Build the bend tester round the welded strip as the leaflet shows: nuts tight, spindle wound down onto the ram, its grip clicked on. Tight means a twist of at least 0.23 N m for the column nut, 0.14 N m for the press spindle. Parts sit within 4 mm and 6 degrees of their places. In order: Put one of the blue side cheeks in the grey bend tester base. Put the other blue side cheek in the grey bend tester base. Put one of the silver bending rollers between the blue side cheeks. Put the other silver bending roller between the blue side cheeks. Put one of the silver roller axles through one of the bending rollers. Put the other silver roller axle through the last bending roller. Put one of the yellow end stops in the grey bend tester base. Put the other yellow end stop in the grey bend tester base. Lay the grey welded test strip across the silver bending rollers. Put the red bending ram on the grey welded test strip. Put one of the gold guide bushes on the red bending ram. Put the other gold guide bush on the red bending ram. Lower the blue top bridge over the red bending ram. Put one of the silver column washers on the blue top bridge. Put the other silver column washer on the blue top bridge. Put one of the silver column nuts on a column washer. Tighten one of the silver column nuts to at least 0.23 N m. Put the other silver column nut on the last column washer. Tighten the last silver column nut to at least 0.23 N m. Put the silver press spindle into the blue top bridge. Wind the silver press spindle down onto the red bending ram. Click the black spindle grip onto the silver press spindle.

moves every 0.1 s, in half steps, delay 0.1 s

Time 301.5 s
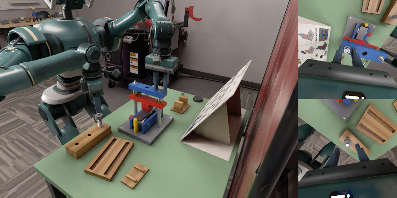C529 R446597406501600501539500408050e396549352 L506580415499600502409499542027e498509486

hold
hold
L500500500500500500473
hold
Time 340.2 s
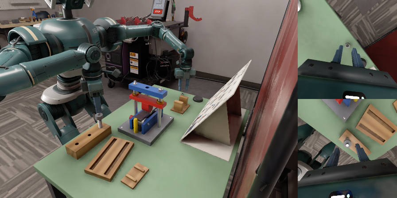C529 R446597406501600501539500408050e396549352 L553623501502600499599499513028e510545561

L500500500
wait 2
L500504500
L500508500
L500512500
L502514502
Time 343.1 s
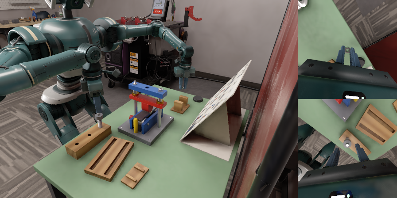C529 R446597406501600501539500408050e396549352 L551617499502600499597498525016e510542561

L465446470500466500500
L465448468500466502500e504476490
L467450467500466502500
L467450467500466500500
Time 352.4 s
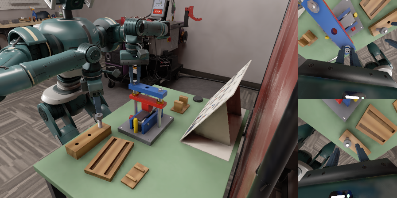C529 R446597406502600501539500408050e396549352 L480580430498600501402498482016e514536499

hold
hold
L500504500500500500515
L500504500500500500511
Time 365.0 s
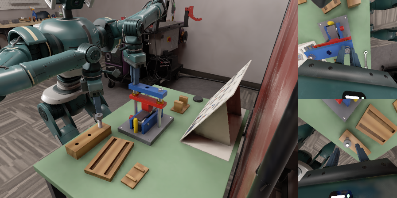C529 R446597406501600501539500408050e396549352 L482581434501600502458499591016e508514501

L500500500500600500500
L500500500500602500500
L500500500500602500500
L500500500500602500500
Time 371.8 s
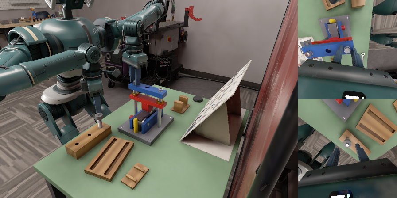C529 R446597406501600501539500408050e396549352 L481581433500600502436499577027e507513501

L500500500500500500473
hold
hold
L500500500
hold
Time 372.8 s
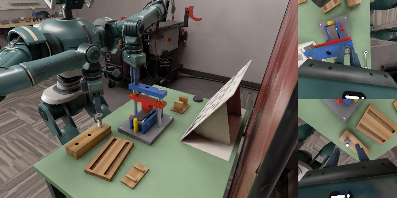C529 R446597406501600501539500408050e396549352 L482581434501600502458499591016e508515501

L500500500500596500500
L500500500500602500500
L500500500500604500500
L500500500500602500500e506516498
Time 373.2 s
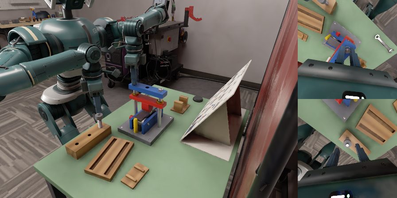C529 R446597406501600501539500408050e396549352 L484581434502600501532498595016e510520501

L500500500500602500500
L500500500500604500500
L500500500500604500500
L500500500500604500500
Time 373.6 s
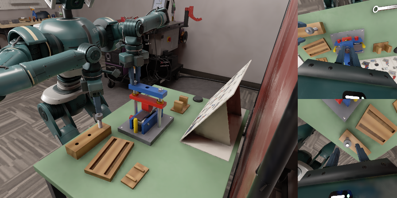C529 R446597406501600501539500408050e396549352 L487581433502600500590498544016e512524500

L500502500500604500500
L500502500500602500500
L500502500500602500500e502510498
L500502500500602500500
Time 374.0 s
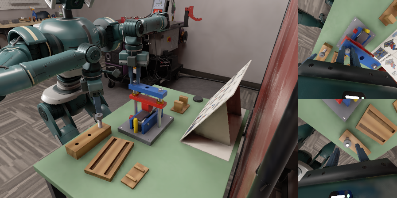C529 R446597406501600501539500408050e396549352 L487581430501600498594498466016e513528500

L500502500500602500500
L500502500500602500500
L500502500500602500500
L500500498500604500500
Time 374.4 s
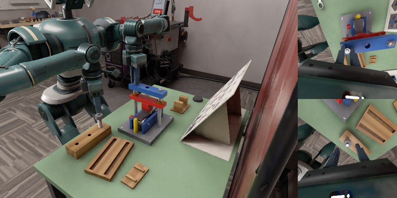C529 R446597406501600501539500408050e396549352 L485581428500600498543498410016e513531500

L500500498500604500500
L500502500500602500500
L498502500500602500500
L498502500500604500500e500506498
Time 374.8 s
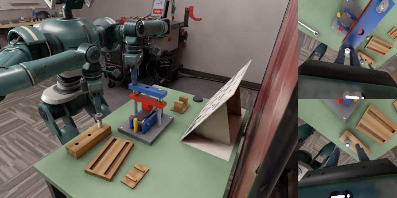C529 R446597406501600501539500408050e396549352 L483581427498600499475498403016e514534499

L498502500500604500500
L498502500500604500500
L498502500500592500500
L498502500500578500500
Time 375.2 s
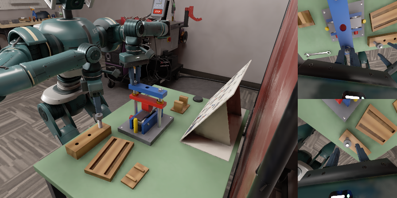C529 R446597406501600501539500408050e396549352 L481581429498600500410498456016e514536499

L498502500500556500500
L498502500500532500500
L498502500500514500500
hold
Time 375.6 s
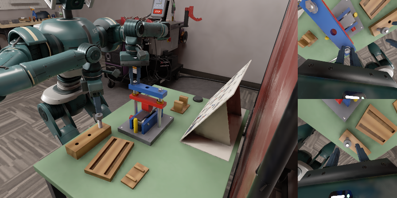C529 R446597406501600501539500408050e396549352 L480581430498600501401499483016e514537498

L500502500500502500500
hold
hold
L498502500500498500515
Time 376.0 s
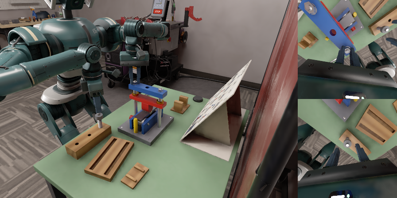C529 R446597406501600501539500408050e396549352 L480581430498600501401499484016e514537498

L498502500500498500511
hold
L502500500
L502500500500488500500
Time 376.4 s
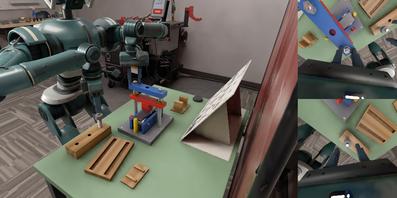C529 R446597406501600501539500408050e396549352 L480582430498600501401499484027e514538498

L500500500500466500500
L500498500500442500500
L500498500500418500500
L500500500500402500500e500484504
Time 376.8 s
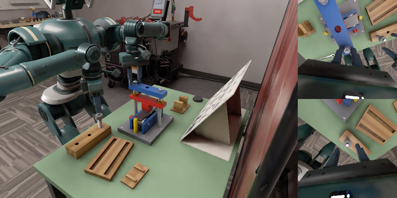C529 R446597406501600501539500408050e396549352 L481581428498600500417499444027e514536499

L500500500500396500500
L500500500500398500500
L500500500500398500500
L500500500500396500500
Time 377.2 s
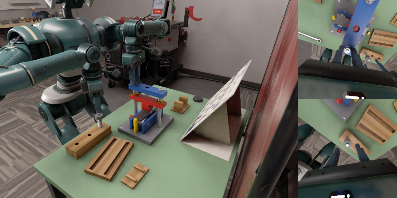C529 R446597406501600501539500408050e396548352 L483581427499600499481499402027e514533499

L500500500500398500500
L500500500500398500500e496484504
L500500500498398500500
L500500500498396500500
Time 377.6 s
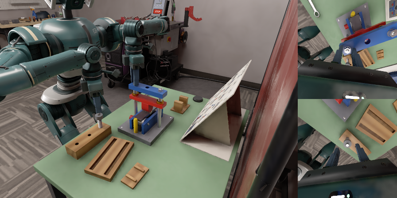C529 R446597406501600501539500408050e396549352 L486581428500600498557498418027e513530500

L500500500500396500500
L500500500500398500500
L500498500500398500500
L500500500500398500500e496478502
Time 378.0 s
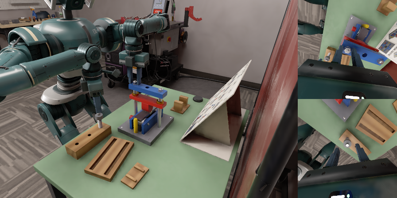C529 R446597406502600501539500408050e396549352 L487581430501600498599498483027e513528500

L500500500500400500500
L500500500500398500500
L500500500500398500500
L500498500500398500500
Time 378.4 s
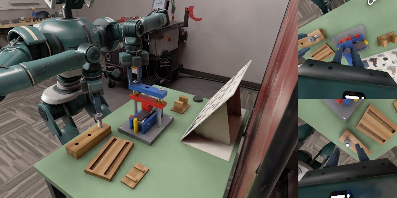C529 R446597406501600501539500408050e396549352 L486581433502600500582498557027e512523500

L500500500500396500500
L500500500500398500500
L500500500500398500500e490474502
L500500500500396500500
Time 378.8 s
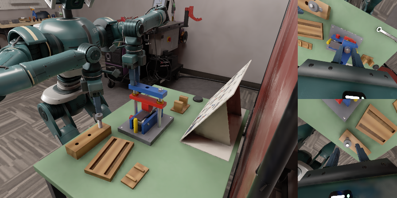C529 R446597406501600501539500408050e396549352 L484581434502600501516498599027e510519501

L500500500500398500500
L500500500500408500500
L500500500500424500500
L500498500500446500500
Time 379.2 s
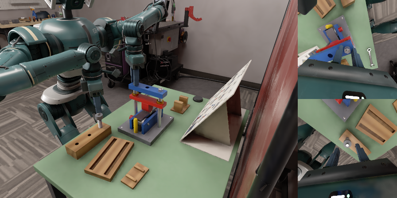C529 R446597406501600501539500408050e396549352 L481581434501600502449499586027e508515501

L500500500500468500500
L500500500500484500500
hold
hold
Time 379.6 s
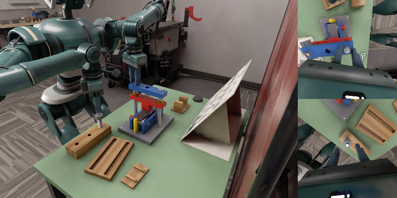C529 R446597406501600501539500408050e396549352 L481581433500600502436499577027e508513501

L500500500500502500473
hold
hold
hold
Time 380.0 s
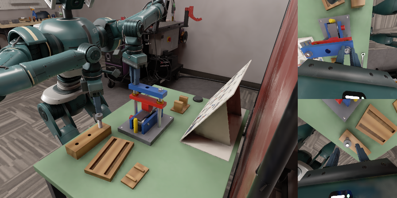C529 R446597406501600501539500408050e396549352 L481581433500600502437499577016e508514501

L500500500500502500500
L500500500500518500500
L500500500500540500500
L500500500500564500500
L500500500500580500500
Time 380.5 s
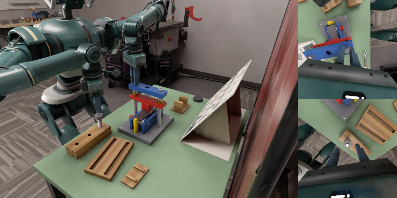C529 R446597406501600501539500408050e396549352 L482581434501600502455499589016e509516501

L500500500500588500500
L500500500500590500500
L500502500500592500500
L500502500500592500500
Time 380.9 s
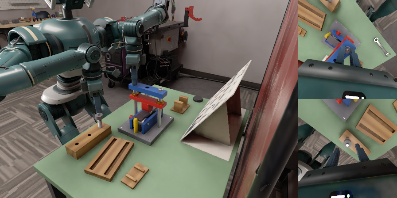C529 R446597406501600501539500408050e396549352 L484581434502600501520499598016e510520501

L500502500500590500500
L500502500500590500500e504510498
L500502500500590500500
L500502500500590500500
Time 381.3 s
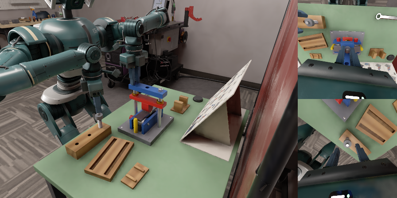C529 R446597406501600501539500408050e396549352 L486581433502600500573499569016e511523501

L500502500500590500500
L500502498500590500500
L500502498500592500500
L500502498500588500500
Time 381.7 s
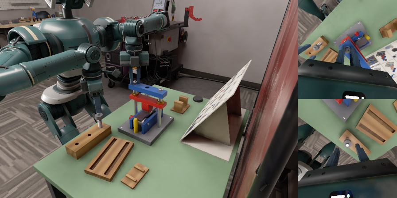C529 R446597406501600501539500408050e396549352 L487581431501600499600499498016e513527500

L500502498500574500500
L500502498500560500500
L500502498500542500500
L500502498500524500500
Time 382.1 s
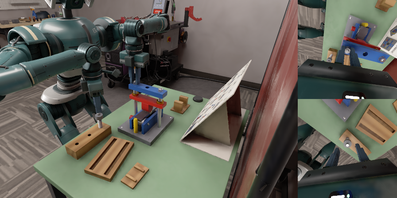C529 R446597406502600501539500408050e396549352 L487581429500600498585499448016e513529500

L500502498500510500500
hold
hold
L500502498500538500500
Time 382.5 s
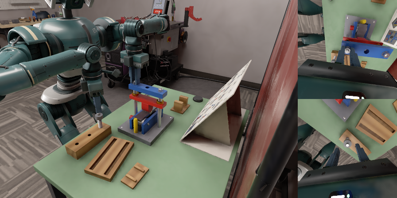C529 R446597406502600501539500408050e396549352 L487581429500600498581499442016e513530500

L500502498500576500500
L500502498500582500500
L500502498498572500500e500504500
L500502498498542500500
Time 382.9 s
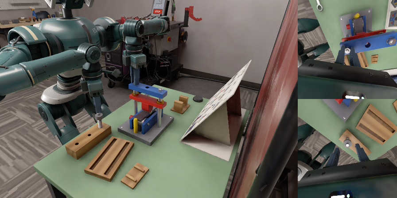C529 R446597406501600501539500408050e396549352 L485581428500600498543499410016e513531499

L500502498500514500500
hold
hold
L500502498500538500500
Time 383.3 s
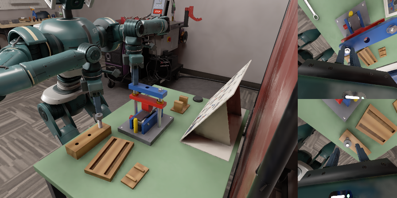C529 R446597406502600501539500408050e396549352 L485581428499600498532499405016e513531499

L500502500500576500500
L500502500500582500500
L500502498500572500500
L500502498500542500500
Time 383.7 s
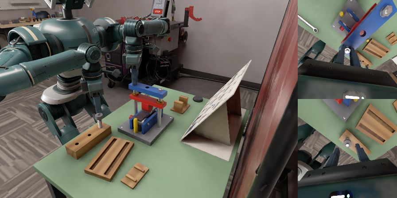C529 R446597406502600501539500408050e396549352 L483581427499600499482499402016e514534499

hold
hold
L500502500500524500500
L498502500500548500500
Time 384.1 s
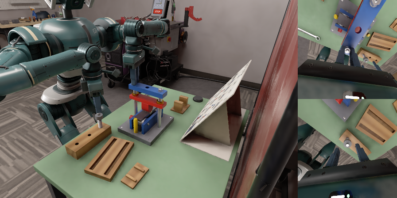C529 R446597406501600501539500408050e396549352 L483581427498600499468499405016e514534499

L498502500500552500500
L498502500500544500500
L498502500500526500500
L498502500500512500500
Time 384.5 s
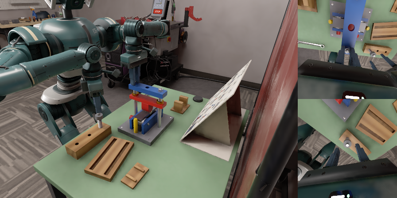C529 R446597406501600501539500408050e396549352 L482581428498600500439499421016e514535499

hold
hold
L498504500500512500500
L498504500500522500500
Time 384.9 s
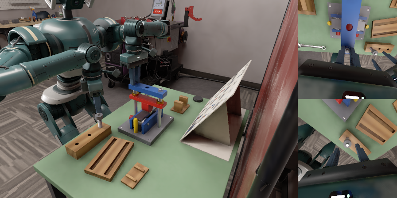C529 R446597406501600501539500408050e396549352 L482581428498600500436499423016e514536499

L498502500500524500500
L500502500500522500500
L500502500500516500500
hold
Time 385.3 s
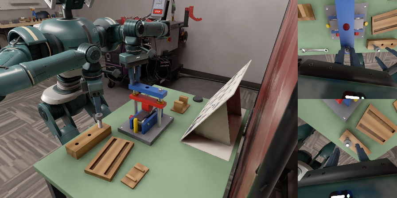C529 R446597406501600501539500408050e396549352 L481581428498600500425499434017e514536499

hold
L500502500500502500515
L500502500500502500511
hold
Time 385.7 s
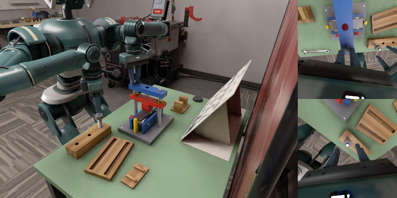C529 R446597406501600501539500408050e396549352 L481581428498600500424499435023e514536499

hold
L500498500
L500488498
L500476500500500500504
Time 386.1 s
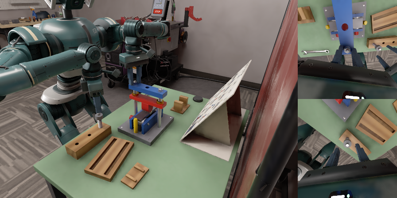C529 R446597406501600501539500408050e396549352 L481580428498600500424499435028e514536498

L504464504500498500500
L512458509500496500507
L531474525500490500500
L552492540500484500505e514494553
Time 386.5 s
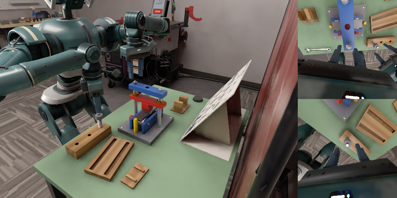C529 R446597406502600501539500408050e396549352 L485573431498600500426499432037e514533502

L564500547500482500500
L566502547500482500504
L566506547500482500500
L566508547500482500504
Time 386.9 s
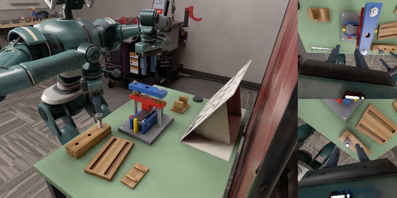C529 R446597406502600501539500408050e396549352 L499574441498600499437498423046e518534516

L566512547500482500500
L566514545500482500504
L564518541502484500500
L564522539502484500504
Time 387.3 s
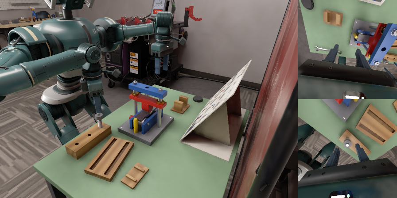C529 R446597406502600501539500408050e396549352 L514577451498600499448498415054e519537527

L564526537500484500500
L566530537500484500504
R500502500 L564532537500484498500
R500506500500500500503 L566532537500484498503e497508528
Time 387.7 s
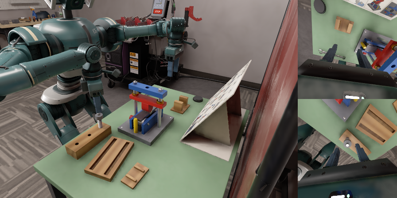C529 R446597406502600501539500408050e396549352 L529583459498600499459498409062e518541535

R500510500 L564534535500484500500
R500514500500500500495 L566534535500484500504
R500518500 L566534535500486500500
R500518498500500500494 L566532535500486498504
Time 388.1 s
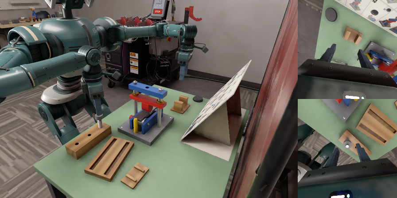C529 R446600406501600501539500408048e396550352 L544591467498600499470498405069e518543540

R500518498 L564532533500484498500
R500520500 L564536535500484500500
R500520500 L557542531500486500500
R500518500 L547548528500488498500
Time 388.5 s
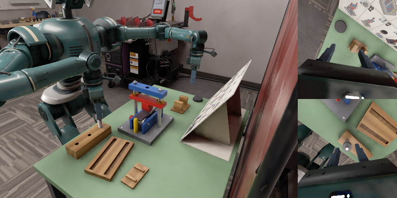C529 R446604405501600501539500408047e395552352 L559599474498600498481498402073e518547541

R500518500 L539558524500490498500
R500518500500500500497 L533566523500490500505
R502516500500500500507 L523562515500492500500
R502512500 L517550511
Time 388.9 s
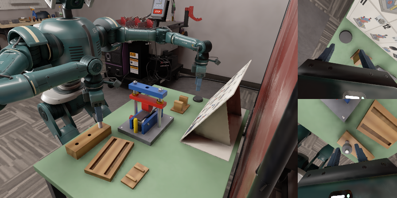C529 R447608405501600501539500408044e395554352 L566613479498600498488498401078e518552540

R500508500 L512536507500498498497
R500506500 L508526504500498498500
R500504500 L506516502500498500500
L504508502
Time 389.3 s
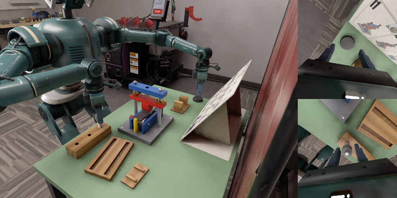C529 R447609405501600501539500408044e395555352 L568619480498600498490498401075e518555539

R498502500 L500504500
L500502500
hold
hold
hold
